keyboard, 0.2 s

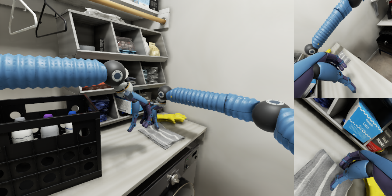R 67 401 881, 9 98 -15, -53 18 83, 58, tips 15 5 143, 23 78 142, 6 78 142, -11 79 138. L -26 259 555, 0 100 0, -78 0 -63, 58, tips 15 -5 144, 23 -78 142, 6 -78 142, -10 -79 138. Camera 432, 1 24 97, 100 -5 0

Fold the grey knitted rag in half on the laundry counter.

R> a1 r22 w4 i1 e5 j1 L> x1
